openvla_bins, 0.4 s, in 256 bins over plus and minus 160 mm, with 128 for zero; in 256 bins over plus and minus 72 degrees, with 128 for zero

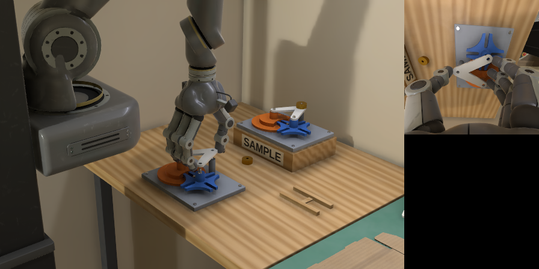R 0 38 1383, 0 91 41, -77 26 -58, 77, tips 0 -54 176, 30 51 178, 0 47 178, -30 49 178. Base. Camera 674, -1 -91 -41

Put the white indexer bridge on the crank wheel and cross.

128 130 129 128 128 128 125 128 128 128 128 128 128 128 128 128 128 128 128 128 128 128
